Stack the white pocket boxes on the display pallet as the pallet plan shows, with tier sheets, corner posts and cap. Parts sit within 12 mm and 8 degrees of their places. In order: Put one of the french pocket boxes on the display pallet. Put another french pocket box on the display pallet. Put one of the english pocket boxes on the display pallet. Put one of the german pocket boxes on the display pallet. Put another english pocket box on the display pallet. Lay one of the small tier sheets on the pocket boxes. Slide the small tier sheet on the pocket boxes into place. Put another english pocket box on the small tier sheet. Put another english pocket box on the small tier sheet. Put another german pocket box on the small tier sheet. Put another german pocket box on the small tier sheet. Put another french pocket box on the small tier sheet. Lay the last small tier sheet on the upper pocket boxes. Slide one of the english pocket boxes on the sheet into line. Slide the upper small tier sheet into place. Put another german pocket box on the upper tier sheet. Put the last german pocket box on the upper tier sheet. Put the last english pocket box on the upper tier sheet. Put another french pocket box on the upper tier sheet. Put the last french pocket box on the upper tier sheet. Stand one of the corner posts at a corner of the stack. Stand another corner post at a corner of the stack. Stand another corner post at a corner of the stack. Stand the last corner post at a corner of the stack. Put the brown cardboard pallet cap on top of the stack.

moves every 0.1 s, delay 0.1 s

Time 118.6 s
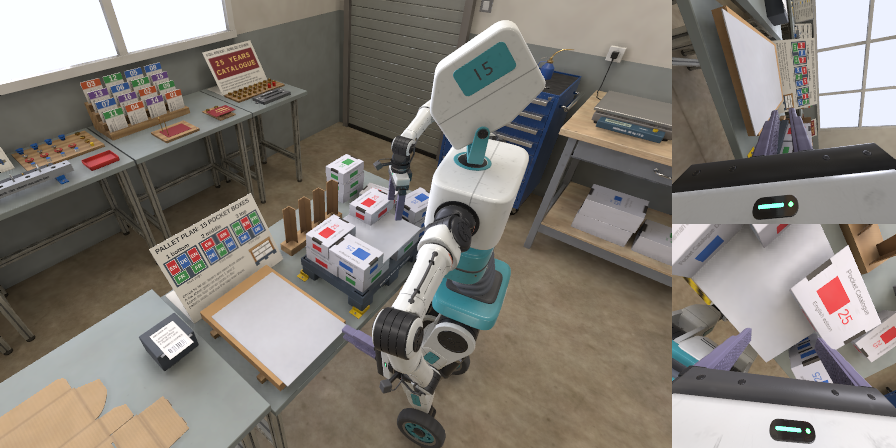C539 R560728549499600500487500599121e602647606 L508745421426518565487402511019e531664364

R534507538501482499500e559512514
R535507537501482499500e562513509
R536508537501482499500e564514503
R535508535501483500500e563515496
R534508533500484499503
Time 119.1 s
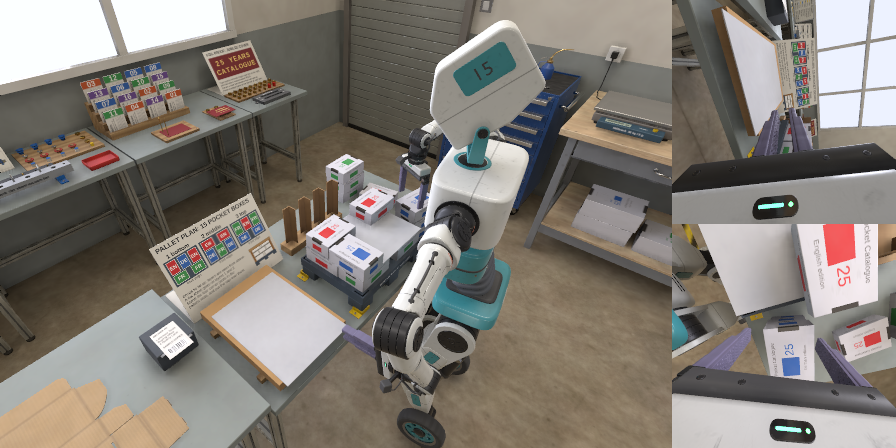C539 R579731569499600500455500589121e637654612 L508745421426518565487402511019e531664364

R527506526500487499500
R518505518501491499500
R509502509501495499500
R503500503
R500500501
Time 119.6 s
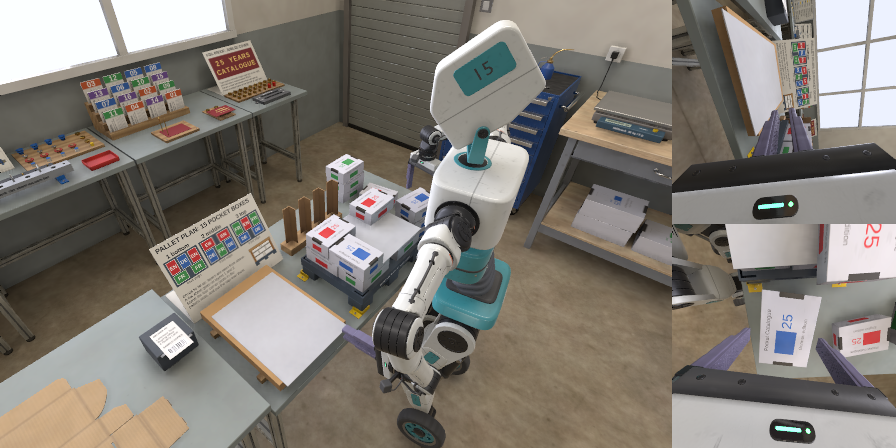C539 R590734580500600500439500580124e659659608 L508745421426518565487402511019e531664364

hold
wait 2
R497508500500498500500
R495517500500497500500
R496522501500498500500
R498524501
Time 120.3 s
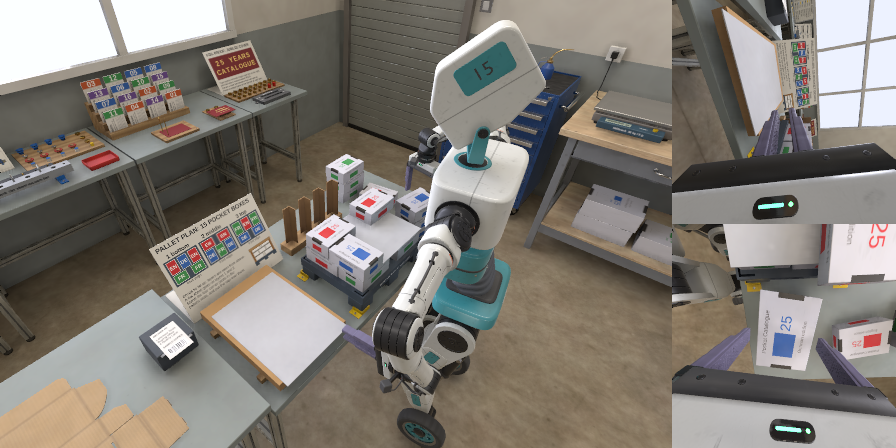C539 R588738580501600500438500578124e657660608 L508745421426518565487402511019e531664364

R500522500
R500517500
R500509500
hold
hold
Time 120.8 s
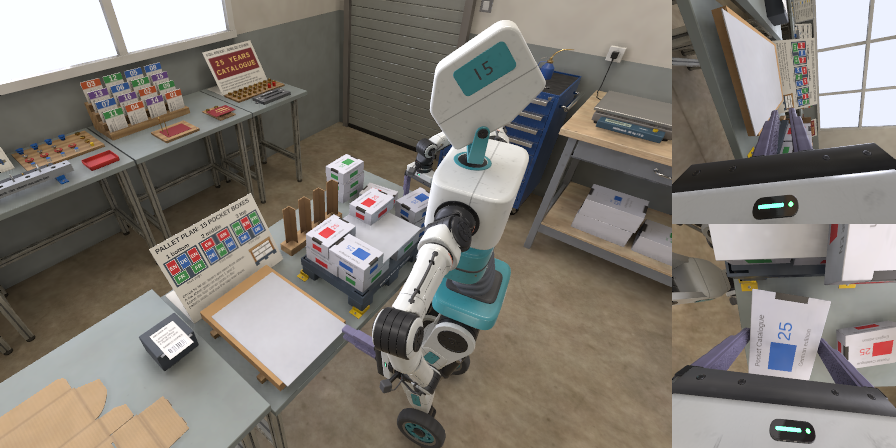C539 R588748580501600500437500578124e654661609 L508745421426518565487402511019e531664364

R500500500500500500460
R500500500500500500460
R500500500500500500460
R500500500500500500460
R500500500500500500490
R500500500500500500490
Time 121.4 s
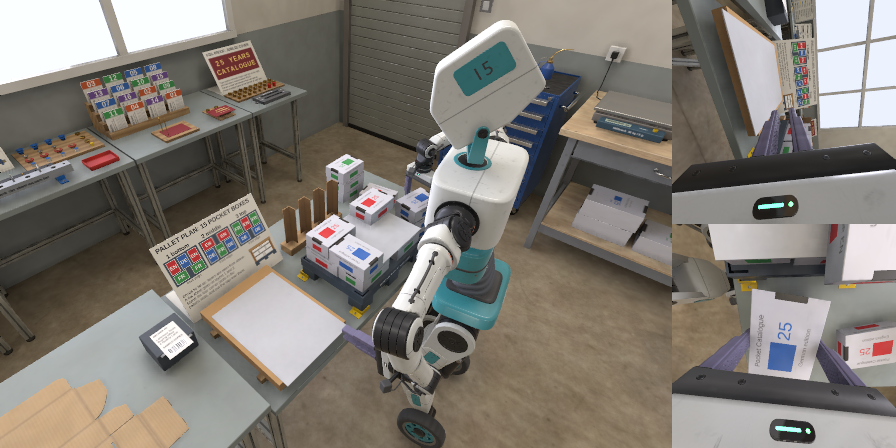C539 R588748580500600500437500578111e654661609 L508745421426518565487402511019e531664364

R500500500500500500490
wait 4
R500492500
R499484499
R496473497500503501500
R494466493500506501500
R491468490500511500500
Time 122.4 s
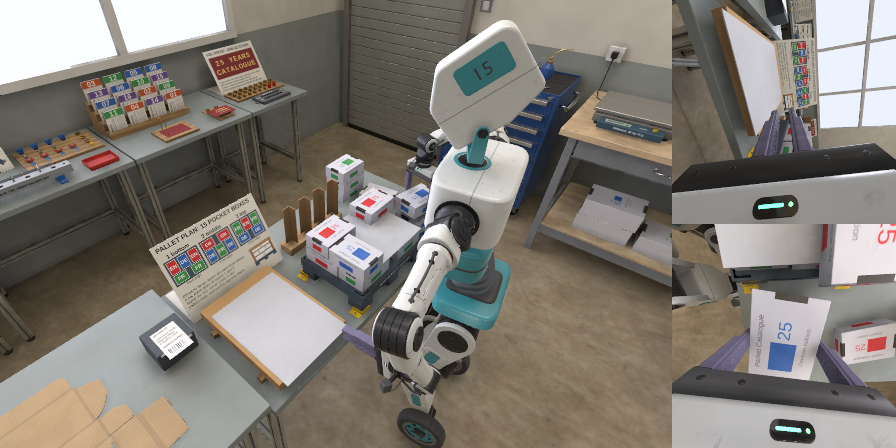C539 R587740579500600500440500580111e655660609 L508745421426518565487402511019e531664364

R489475487500515500500e481488505 Le499500500
R487479485500517500500
R487480484501518500500
R487480483500518500500
R485479483500517502500
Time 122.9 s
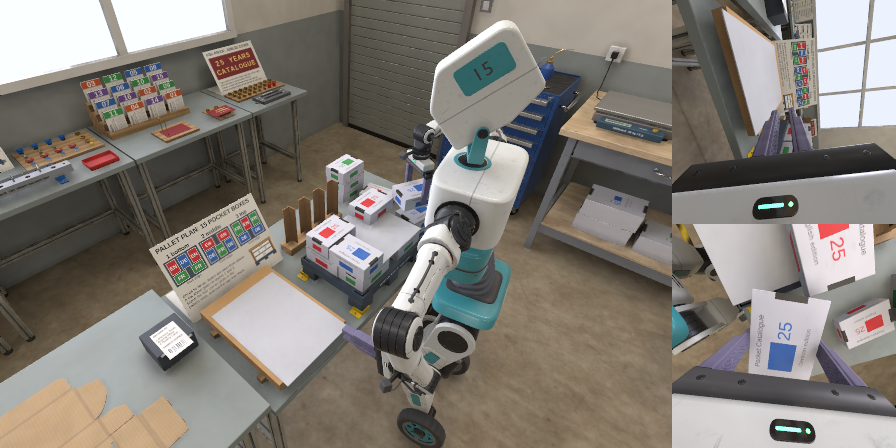C539 R581728571502600501467500594111e645654611 L508744421426518565487402511019e531664364

R485479484500517502500
R487481483500517501500
R487486483500517500500
R488492483500517500500
R488495483499517501500e479488497
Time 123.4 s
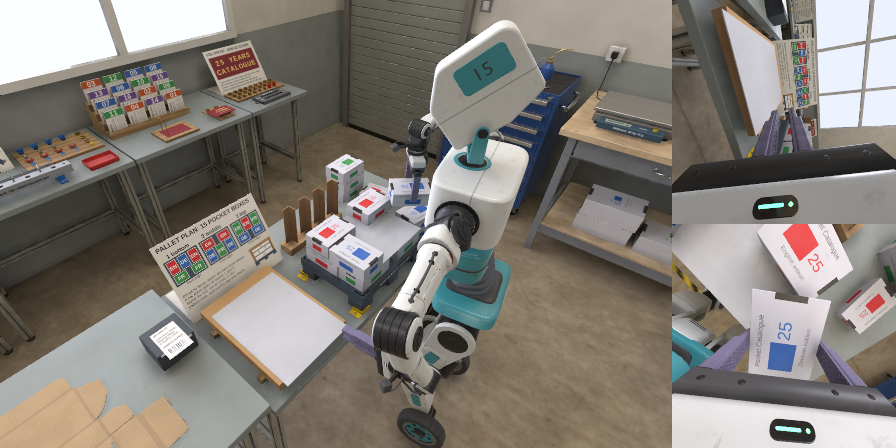C539 R574719562501600501500500600111e631648612 L508745421426518565487402511019e531664364

R489495483499518501500
R489494483500518500500
R489495483500517500500
R488495483500517500500
R489495482500517500500
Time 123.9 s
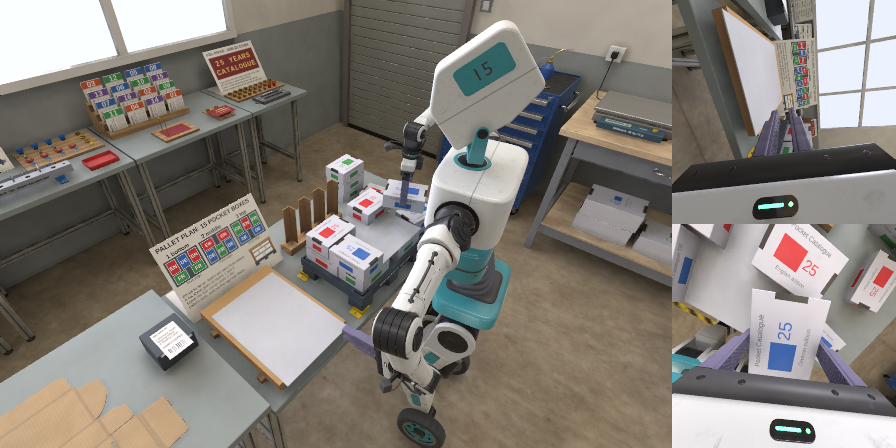C539 R568718553500600500533500594111e618642610 L508745421426518565487402511019e531664364

R489495482500517500500
R490496483500517501500
R491498485500517501500
R493503487500514500500
R495516491499508500500
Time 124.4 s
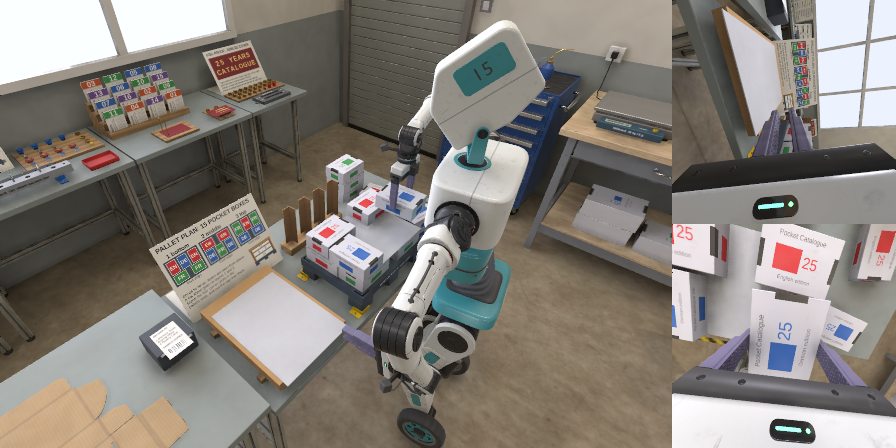C539 R562717544500600500562500578111e605639605 L508745421426518565487402511019e531664364

R498529496e490512499
R500534499500500500500e490514499
R500533499e490514499
R500526499
R501518500
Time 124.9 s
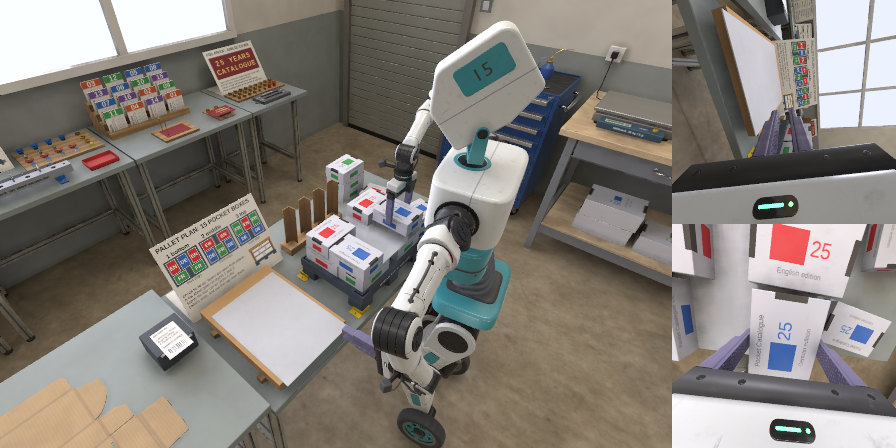C539 R561734542500600500566500575111e598645604 L508745421426518565487402511019e531664364

R501512500
R500509500
R500504500
hold
hold
